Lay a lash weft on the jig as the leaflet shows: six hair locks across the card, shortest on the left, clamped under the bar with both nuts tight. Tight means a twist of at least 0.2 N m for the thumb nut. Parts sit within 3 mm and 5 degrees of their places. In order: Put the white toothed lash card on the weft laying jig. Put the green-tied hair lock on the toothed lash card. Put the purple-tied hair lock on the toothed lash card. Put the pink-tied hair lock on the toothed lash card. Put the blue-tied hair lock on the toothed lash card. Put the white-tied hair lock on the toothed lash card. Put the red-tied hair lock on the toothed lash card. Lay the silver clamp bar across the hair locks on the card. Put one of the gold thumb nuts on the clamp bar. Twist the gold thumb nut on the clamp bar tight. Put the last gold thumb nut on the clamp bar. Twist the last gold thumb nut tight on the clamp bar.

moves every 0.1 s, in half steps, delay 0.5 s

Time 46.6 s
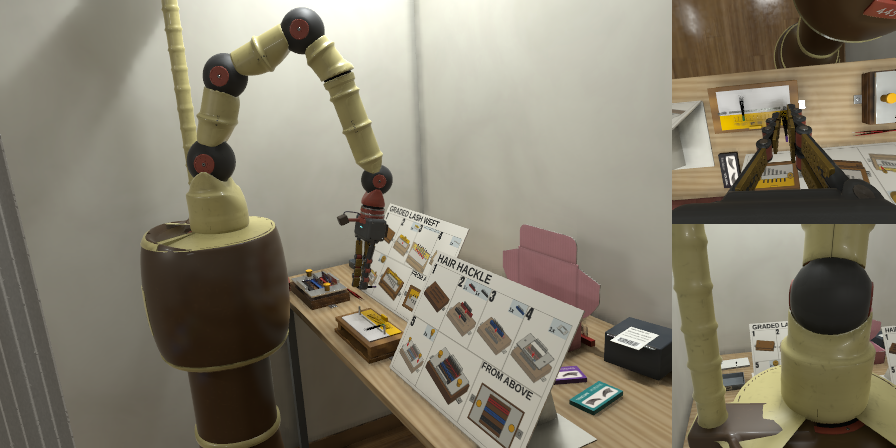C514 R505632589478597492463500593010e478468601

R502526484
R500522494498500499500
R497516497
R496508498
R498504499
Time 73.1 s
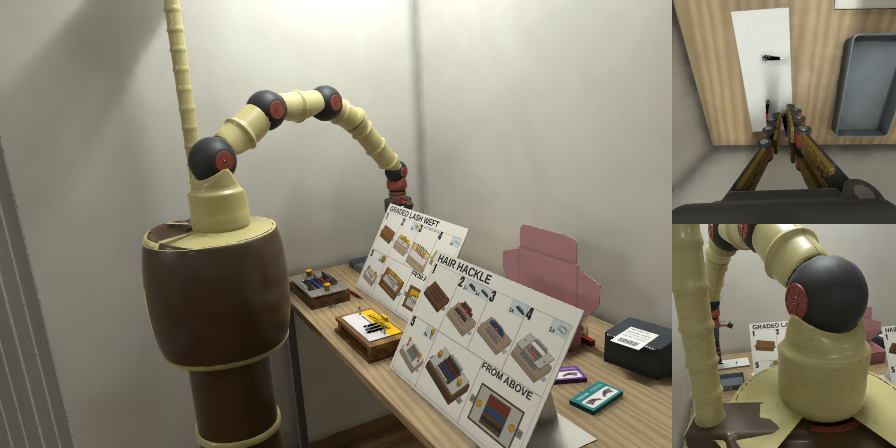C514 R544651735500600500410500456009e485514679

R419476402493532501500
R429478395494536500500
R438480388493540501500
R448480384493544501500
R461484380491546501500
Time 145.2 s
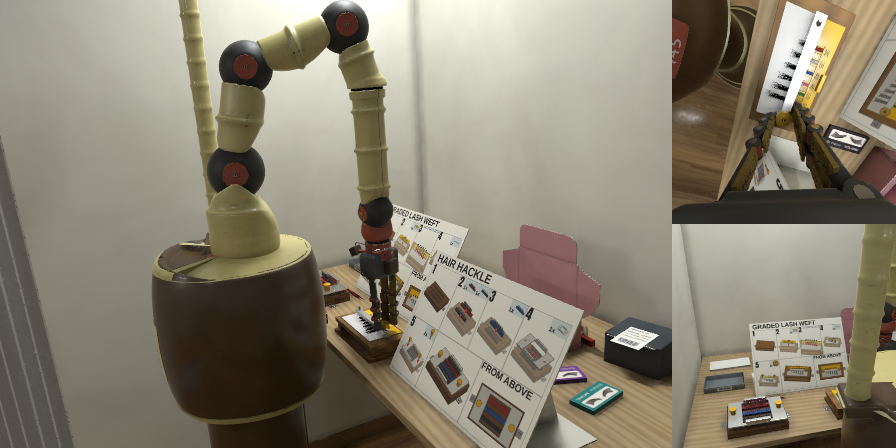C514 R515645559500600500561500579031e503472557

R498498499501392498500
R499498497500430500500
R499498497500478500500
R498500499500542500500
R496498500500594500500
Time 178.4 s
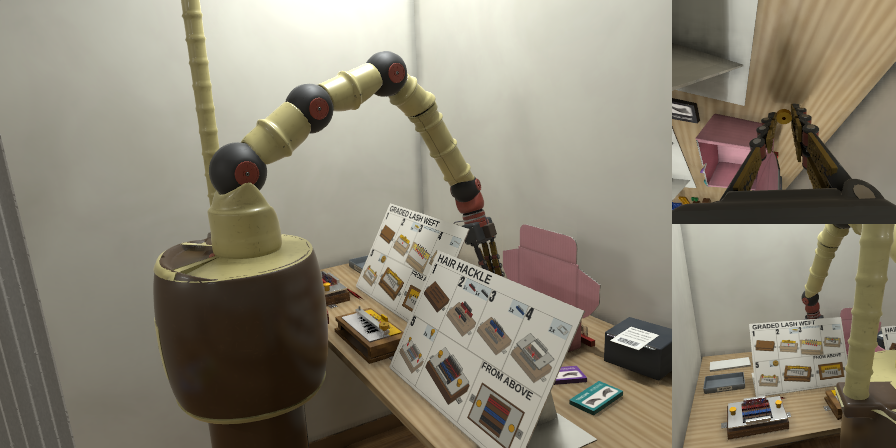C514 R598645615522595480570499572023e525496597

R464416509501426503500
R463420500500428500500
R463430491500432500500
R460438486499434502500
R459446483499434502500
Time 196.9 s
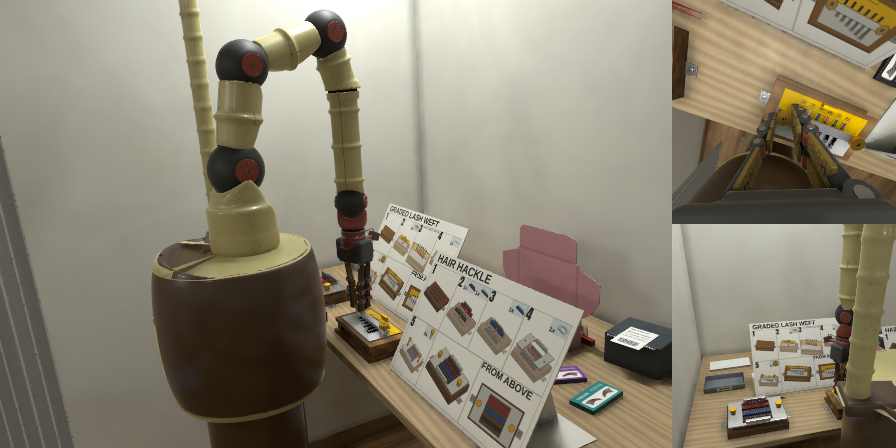C514 R501646591499600500575500434023e492472585

R497498497500382500500
R499498497500382500500
R499498497500384500500
R497498497500384500500
R497498497500384500500
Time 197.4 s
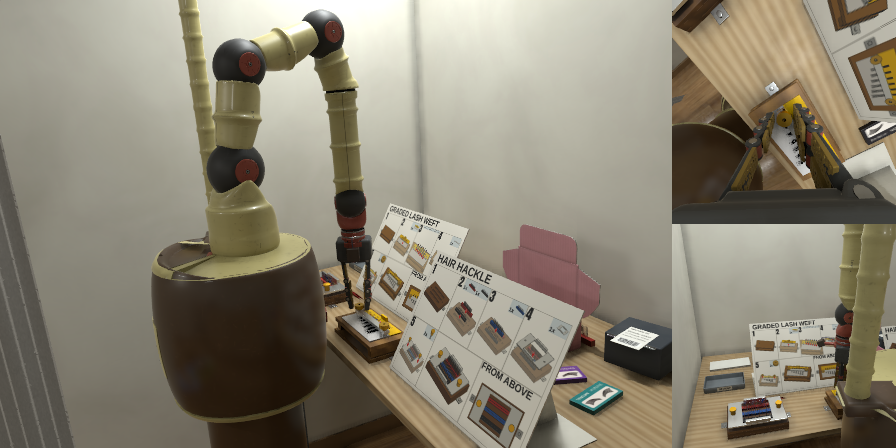C514 R501645591500600500600500500031e490472584

R499498497500384500500
R499498497500386500500
R499498497500386500500
R497498497500384500500
R497496497501384498500
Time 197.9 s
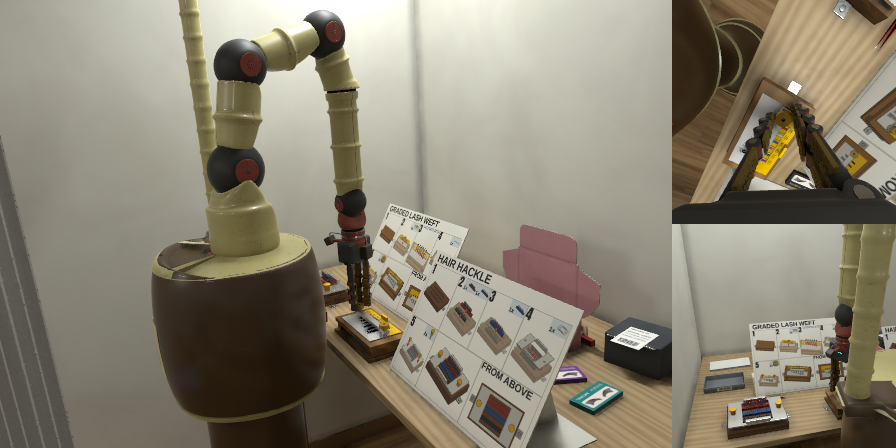C514 R501646591500600500545500589031e491472584

R499496497503384499500
R499498497500384500500
R499498497500384500500
R500498500500386500500
R499498497501386498500
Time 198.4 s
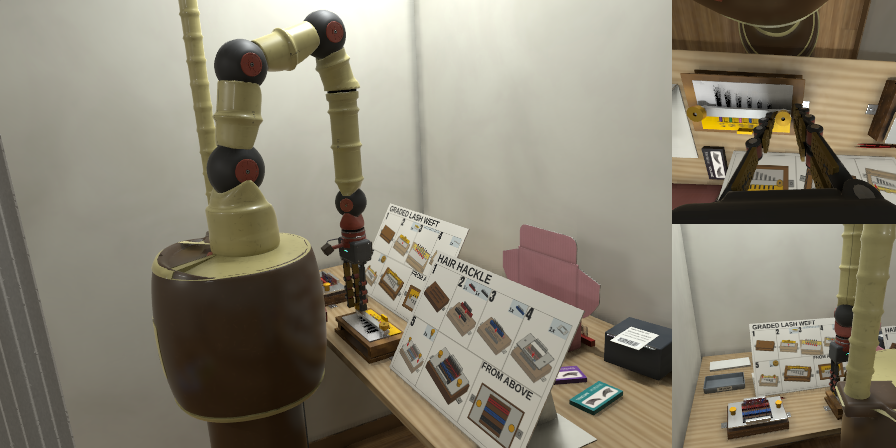C514 R501646591500600500441500581031e491472584

R496498498501384498500
R496496498501384498500
R497496497500384500500
R499498497500384500500
R501500498500386500469
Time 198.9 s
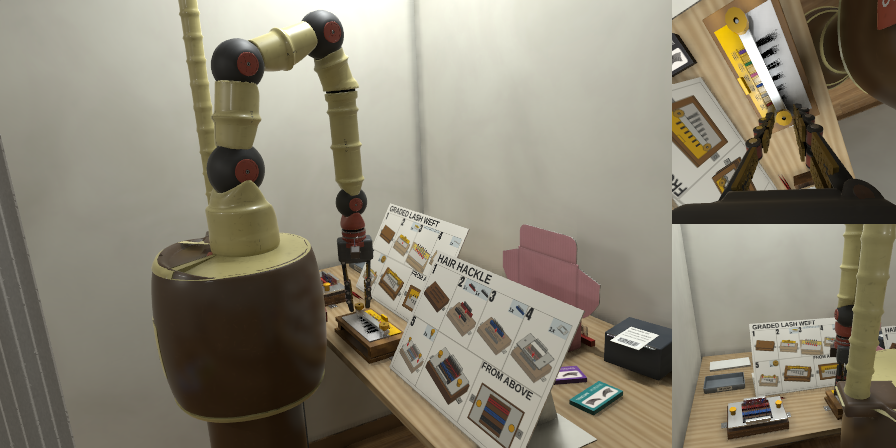C514 R501646591500600500401500485031e490472583

R501498498500386500500
R497496497501392498500e505500504
R495496496500428500500
R499498497500472500500
R498498499500538500500
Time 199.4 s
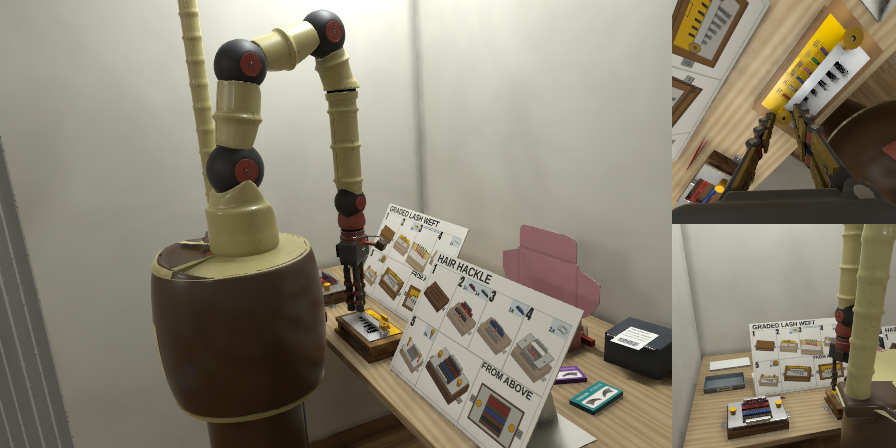C514 R501646591500600500469500405031e491472585

R498498499500592500500
R498498499502616501500
R498498499502620501500
R498498499502618501500
R498498499502618501500
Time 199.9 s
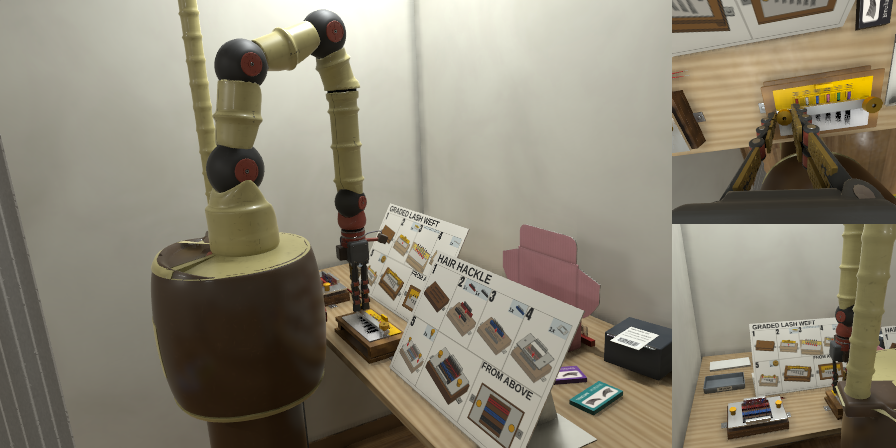C514 R501645591500600500528500404024e492472585

R497498497502620501500
R496498498500618500500
R496498498500618500500
R496498498502618501500
R496498498502618501500
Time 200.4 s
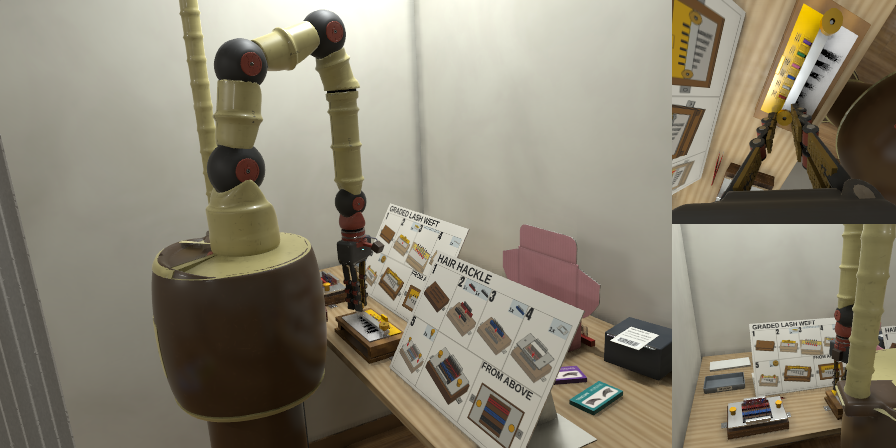C514 R501645591500600500429500429023e491472584

R496498498502618501500
R496498498502618501500
R496498500502618501500
R496498500502618501500
R496498500502618501500
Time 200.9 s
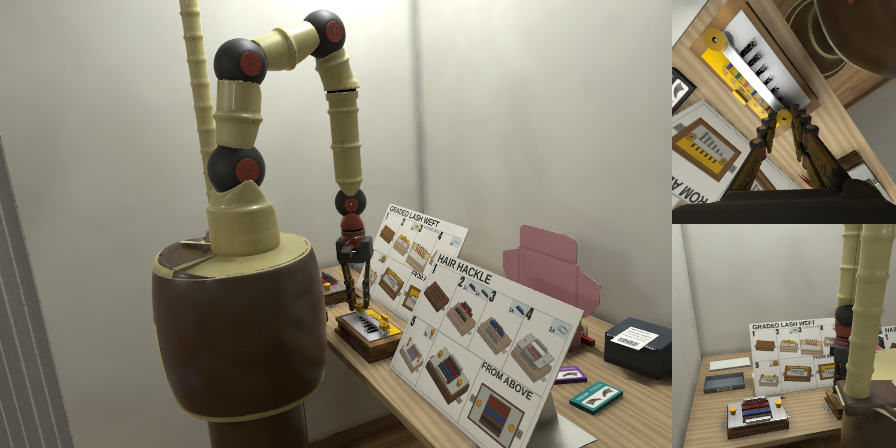C514 R501646591501600500405501532023e491472584

R496498500502618501500
R496498500502618501500
R497498501502618501500
R497498501502618501500
R497498501502620501500
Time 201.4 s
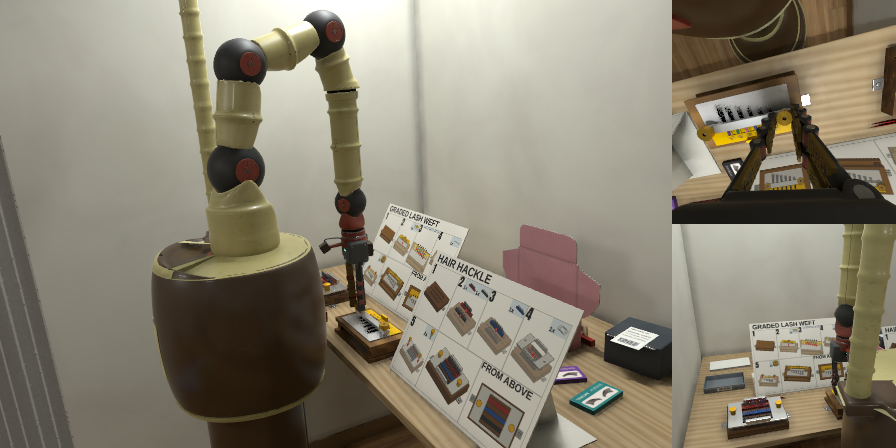C514 R501646591501600499487501599023e491472584

R497498501503620499500
R497498501503618499500
R497498501503618499500
R499498502502618501500
R499498502502610501500
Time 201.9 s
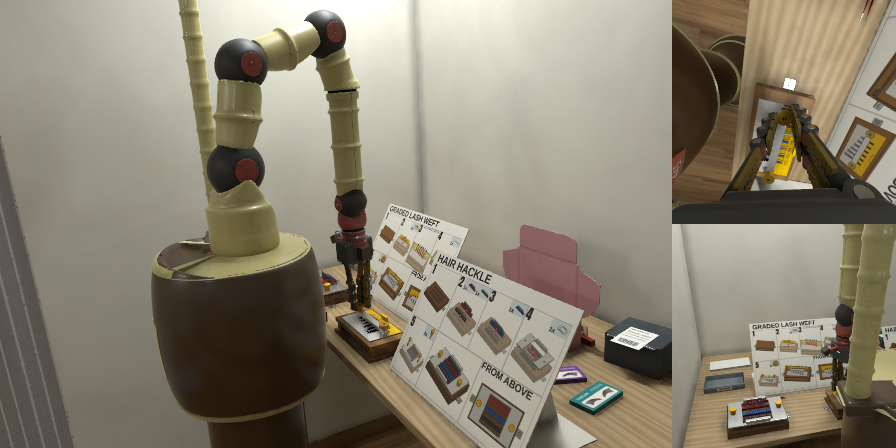C514 R501646591500600499583501556023e492472585

R500498500503568499500
R500498500501524498500
hold
hold
R500498500500496500514
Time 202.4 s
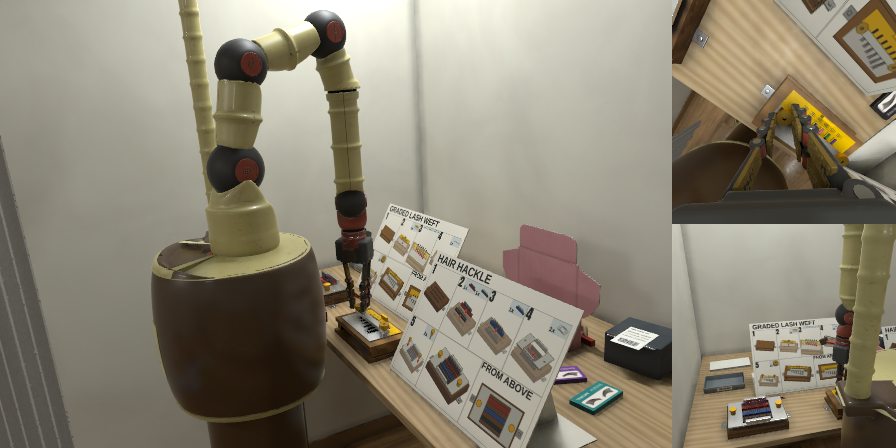C514 R501646591499600500587500451023e492472585

R500498500500484500508
R500498500503444499500
R500498500503404499500
R498498499501386498500
R499498497500382500500
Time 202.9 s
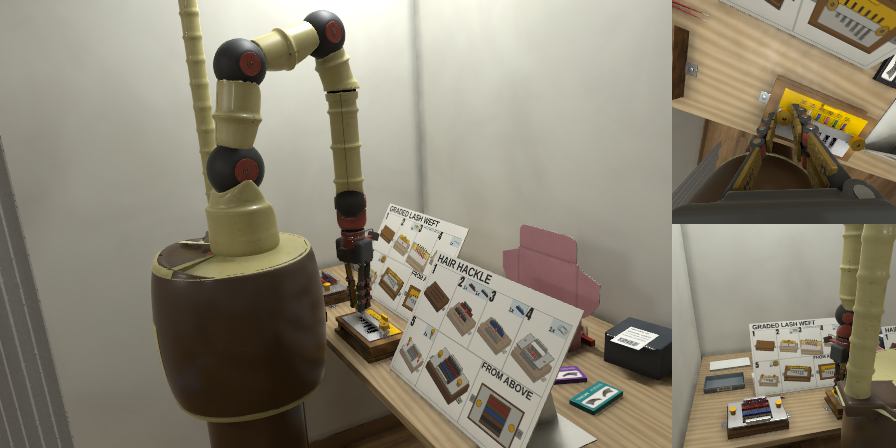C514 R501646591500600500575500434023e491472584

R499498497500382500500
R497498497500384500500
R497496497501384498500
R497498497501384498500
R497498497500384500500
